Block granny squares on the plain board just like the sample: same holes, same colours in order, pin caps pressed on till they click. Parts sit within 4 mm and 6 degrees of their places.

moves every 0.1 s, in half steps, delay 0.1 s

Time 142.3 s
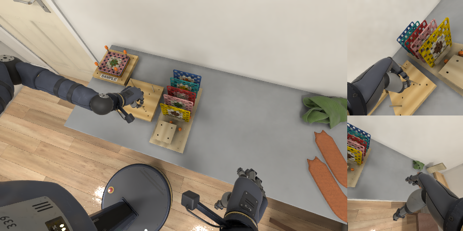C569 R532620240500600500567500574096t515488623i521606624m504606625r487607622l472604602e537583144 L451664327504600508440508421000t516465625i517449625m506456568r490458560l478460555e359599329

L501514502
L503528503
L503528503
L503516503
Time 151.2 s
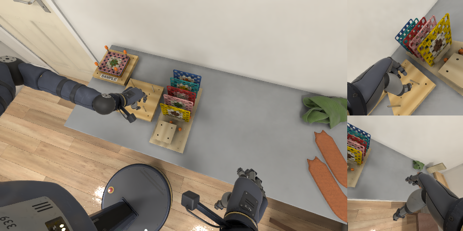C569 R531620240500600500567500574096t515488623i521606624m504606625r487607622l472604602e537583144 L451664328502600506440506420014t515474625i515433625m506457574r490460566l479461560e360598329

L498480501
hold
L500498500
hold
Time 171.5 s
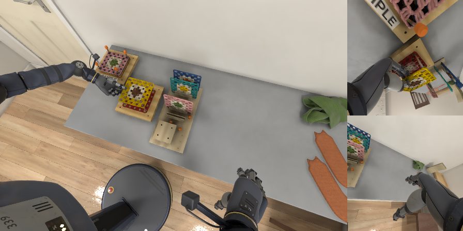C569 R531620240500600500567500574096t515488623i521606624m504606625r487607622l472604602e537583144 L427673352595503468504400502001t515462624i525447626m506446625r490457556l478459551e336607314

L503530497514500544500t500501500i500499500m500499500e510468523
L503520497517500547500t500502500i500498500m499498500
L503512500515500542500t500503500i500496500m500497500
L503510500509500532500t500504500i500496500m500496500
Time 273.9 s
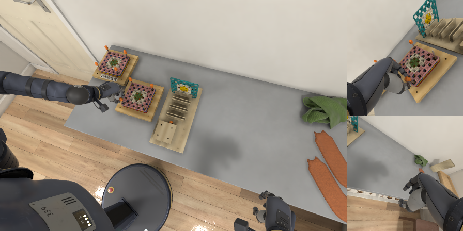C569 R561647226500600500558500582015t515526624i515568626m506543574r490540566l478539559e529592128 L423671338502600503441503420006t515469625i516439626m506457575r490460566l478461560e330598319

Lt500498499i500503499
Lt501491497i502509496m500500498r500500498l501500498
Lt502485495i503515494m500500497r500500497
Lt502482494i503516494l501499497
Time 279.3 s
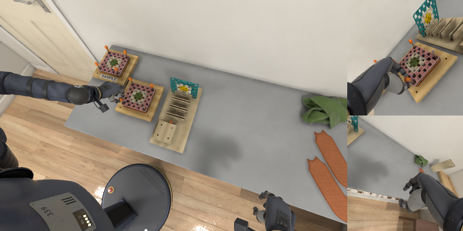C569 R561647226500600500558500582015t515526624i515568626m506543574r490540566l478539559e529592128 L423671338502600503441503420005t515468624i516441626m507455564r490459557l478459551e330598319

L500496500t500503500i499497500
Lt500507500i499491500m500501503r500500502l501501503
Lt500505500m500502504r500501506
L500500500i500494500m499500507
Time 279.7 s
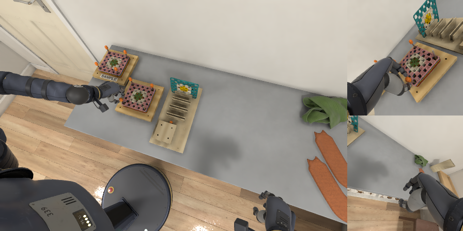C569 R561647226500600500558500582015t515526624i515568626m506543574r490540566l478539559e529592128 L423671338502600503441503420014t515474624i515433626m507457567r490460559l479460553e330598319

Lr500500503l500500505
Lm499499504r500500502
Lm500500502r500500502
L500488500500498500500m500500502l500500502
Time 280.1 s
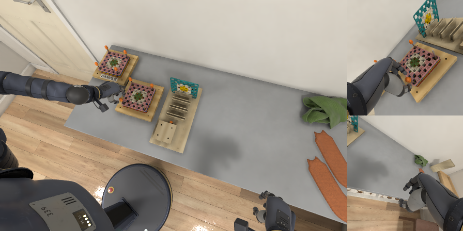C569 R561647226500600500558500582015t515526624i515568626m506543574r490540566l478539559e529592128 L423671338502600503441503420016t515475624i515431626m506457572r491460564l478461558e330598319

L503464503m500500502r500500502
L506454516500486500500t501501500i500499499
L509466537500462500500e530502522
L515484553500444500500t500501500
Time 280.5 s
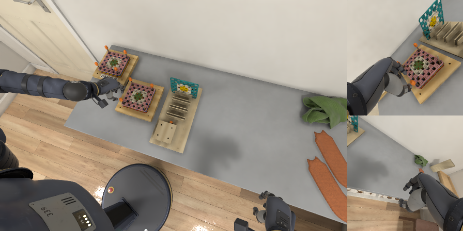C569 R561647226500600500558500582015t515526624i515568626m506543574r490540566l478539559e529592128 L423664340502600503448504415017t515476624i515431625m506457574r491460565l478461559e330597319

L518494561500438500500t500501500
L520500560500438500500
L520500560501438502500
L519500558501438502500
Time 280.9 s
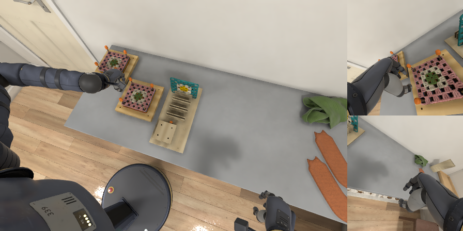C569 R561647226500600500558500582015t515526624i515568626m506543574r490540566l478539559e529592128 L427663353501600503490503401018t515477624i515430625m506457574r491460566l478461559e342601327

L517498557500438500500
L515500553501444502500e569512522
L513510542501456502500
L508520527501470502500
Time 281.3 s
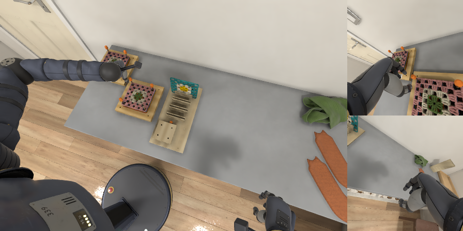C569 R561647226500600500558500582015t515526624i515568626m506543574r490540566l478539559e529592128 L431663366499600503536503407018t515477624i515430625m506457574r491460566l478461559e361606333

L504530510500484500500
L501532502
L500528497
L499520498
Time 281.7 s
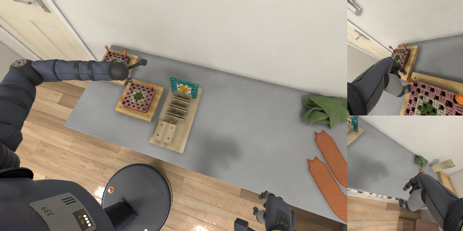C569 R561647226500600500558500582015t515526624i515568626m506543574r490540566l478539559e529592128 L432669367498600503542503409018t515477624i515430625m506457574r491460566l478461559e364609333

hold
hold
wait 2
L501500502t500497500i500501500
Lt500495500i500503500
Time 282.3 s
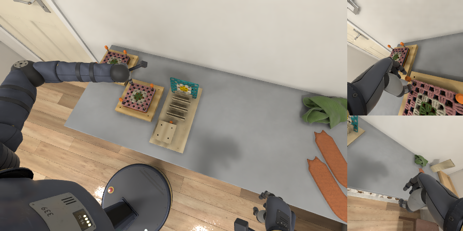C569 R561647226500600500558500582015t515526624i515568626m506543574r490540566l478539559e529592128 L432671367498600503542503409018t515477624i515430625m506457574r491460566l478461559e364610333

L501502502
hold
L500500500i500503500
Lt500497499i500502500
Lt499500500
Lt500497500i500501500
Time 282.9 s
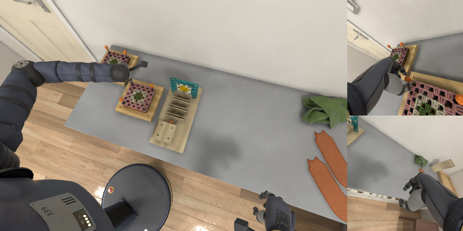C569 R561647226500600500558500582015t515526624i515568626m506543574r490540566l478539559e529592128 L432671367498600503542503409010t515470624i516434625m506457574r491460566l478461559e364610333

Lt500501501i499499501
Lt500497500i499503500
Lt500496500
Lt500495500i500506500
Lt500496500
Lt500496500i501504500
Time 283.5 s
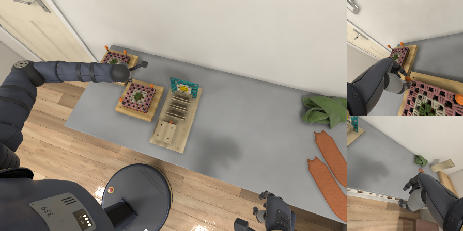C569 R561647226500600500558500582015t515526624i515568626m506543574r490540566l478539559e529592128 L432671367498600503542503409005t515467624i515437626m506457574r491460566l478461559e364610333

Lt500499500
Lt500494498i501508498m500500499
Lt501488496i502513496m500500497r500500497l501500497
Lt501484494i502516494
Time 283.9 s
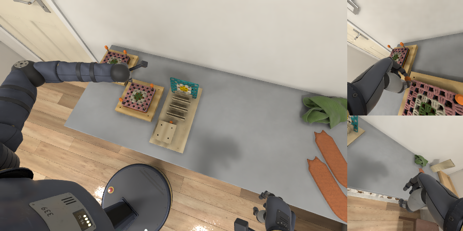C569 R561647226500600500558500582015t515526624i515568626m506543574r490540566l478539559e529592128 L432671367498600503542503409003t515466625i516438626m506457574r491460566l478461559e364610333

Lt502485495m500500497
Lt502484495m500500497r500500497l501500498
Lm500500497l500500498
Lm500500497r500500497l500500498
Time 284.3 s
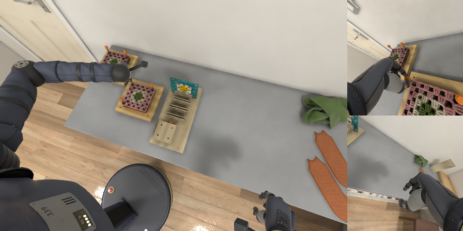C569 R561647226500600500558500582015t515526624i515568626m506543574r490540566l478539559e529592128 L432671367498600503542503409002t515465624i516440625m506457570r491460562l479461556e364610333

Lm500500497r499500497l500500498
L503500497
L505498496m500500497r500499498l500499498
L505498496
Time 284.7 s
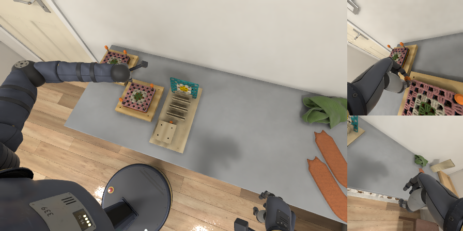C569 R561647226500600500558500582015t515526624i515568626m506543574r490540566l478539559e529592128 L432671367498600503542503409001t515465624i516440625m506456566r490461559l479460553e364610333

hold
L502500499m500499498r499499499l500499499
hold
hold
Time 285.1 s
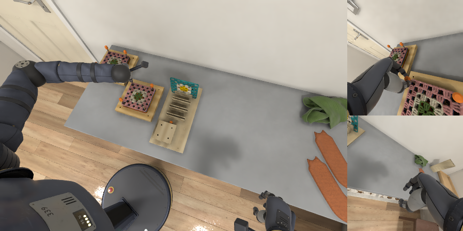C569 R561647226500600500558500582015t515526624i515568626m506543574r490540566l478539559e529592128 L433671366498600503542504409002t515465624i516440625m506455563r490459557l478459552e365610333

L500502500r500499499l500499499
L500504497t502483494i502516495
L500506497
L499506498i503516494r500498499
L499508498
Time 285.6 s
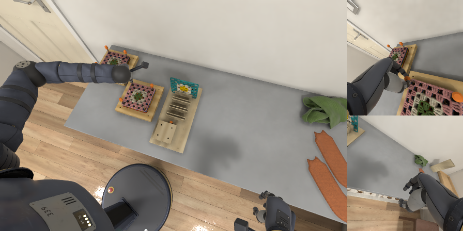C569 R561647226500600500558500582015t515526624i515568626m506543574r490540566l478539559e529592128 L433671366498600503542504409002t515464624i515440625m506455563r490458556l478458551e365610333

L499510498
hold
hold
L500506500t501492498i501508498
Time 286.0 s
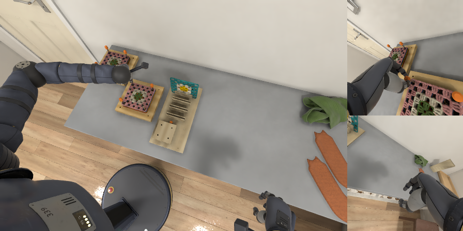C569 R561647226500600500558500582015t515526624i515568626m506543574r490540566l478539559e529592128 L433671366499600504542504409001t515464624i516440625m506455563r490457556l478458551e365611333

L500502500t500501500i500501500
L499498498t500502500i500499500
L499496498t500503500i500498500
L499496498t500503500i500496500
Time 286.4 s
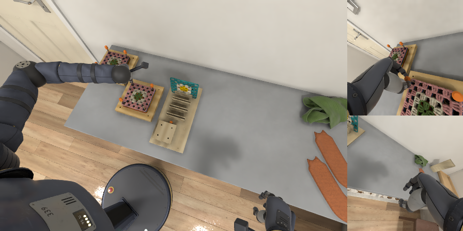C569 R561647226500600500558500582015t515526624i515568626m506543574r490540566l478539559e529592128 L433671366498600503542503409005t515467624i516438625m506455563r490457556l478458551e365610333

Lt500508500i499492500m500500502r500501502l500501501
Li499494500m500501505r500504504l501502505
Lm500501504r500501505l500502503
Lm500502505r500501503l501502506
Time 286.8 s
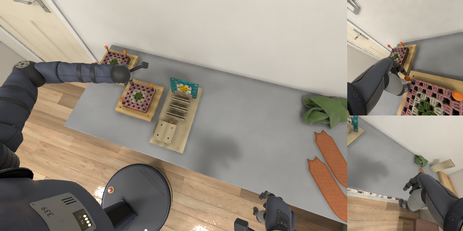C569 R561647226500600500558500582015t515526624i515568626m506543574r490540566l478539559e529592128 L433671366498600503542503409015t515474624i515432625m506456566r490459558l478460554e365610333

Lm500502504r500499505
Lm500502504l501501504
Lt500502500i500499500m500500502
L498500504m500500502r500500502l500500501
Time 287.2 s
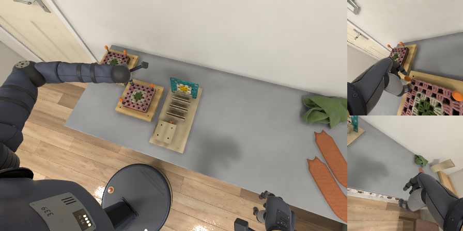C569 R561647226500600500558500582015t515526624i515568626m506543574r490540566l478539559e529592128 L433671366498600503542503409015t515475624i515431626m506459571r490459564l479461558e365610333

L498490504m500499502l500500501
L498466501
L506452492500510500500r500501501
L525458473499532498500m500499501e489478502
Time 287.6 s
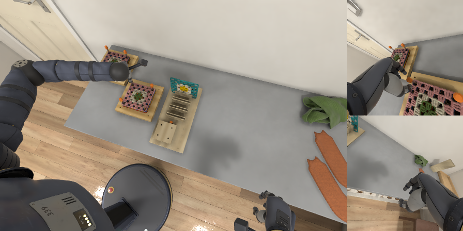C569 R561647226500600500558500582015t515526624i515568626m506543574r490540566l478539559e529592128 L433665366499600503539503408018t515477624i515430626m506458573r490459565l479461560e364608333

L541474459497552500500m500499501e489480502
L550488451497562500500e487486501
L550498448497564500500m500499501
L552502450497564497500
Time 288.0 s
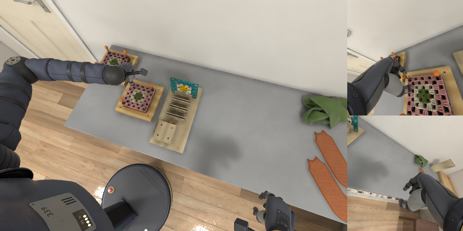C569 R561647226500600500558500582015t515526624i515568626m506543574r490540566l478539559e529592128 L442661357499600502504502400018t515477624i515430626m507457574r490460566l479461560e362606333

L550502448496564498500
L550500448496562498500
L550500448497564497500
L550502448497564497500e501494502
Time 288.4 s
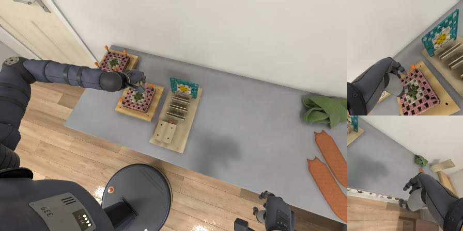C569 R561647226500600500558500582015t515526624i515568626m506543574r490540566l478539559e529591128 L452662346501600500458500409018t515477624i515430626m507457574r490460566l479461560e361605333

L548502448496564498500
L550502448495564497500
L549504450495564497500
L549502452496562498500
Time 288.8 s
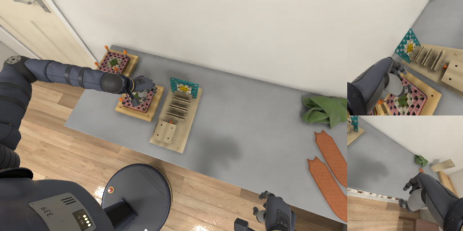C569 R561647226500600500558500582015t515526624i515568626m506543574r490540566l478539559e529591128 L463662334501600496421498439018t515477624i515430626m507456574r490460566l479461560e363605333

L547502454497562497500
L549500450497564497500e536490508
L550502448496564498500e549494508
L552508450496564498500e558502505
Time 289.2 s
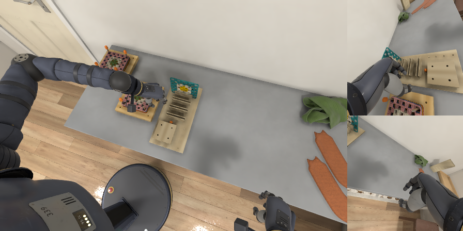C569 R561647226500600500558500582015t515526624i515568626m506543574r490540566l478539559e529591128 L473662324500600494402499482018t515477624i515430626m507456574r490460566l479461560e369604335

L552522453496558498500
L547542462497548497500
L537558473499536498500
L521562484500520500500
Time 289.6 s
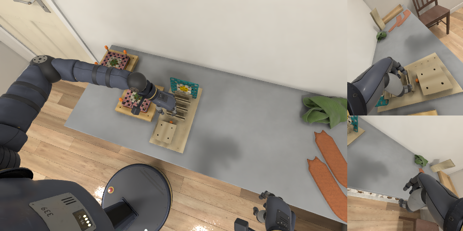C569 R561647226500600500558500582015t515526624i515568626m506543574r490540566l478539559e529591128 L484671314497600492403499524018t515477624i515430626m507456574r490460566l479461560e385609334

L510554494500510500500
L502540499
L499524498
L499510498
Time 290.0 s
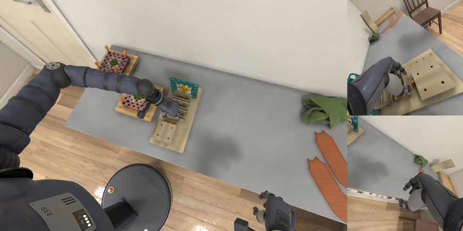C569 R561647226500600500558500582015t515526624i515568626m506543574r490540566l478539559e529591128 L486680313497600492404499528018t515477624i515430626m507456574r490460566l479461560e388614333

hold
hold
L498518501
L497534500
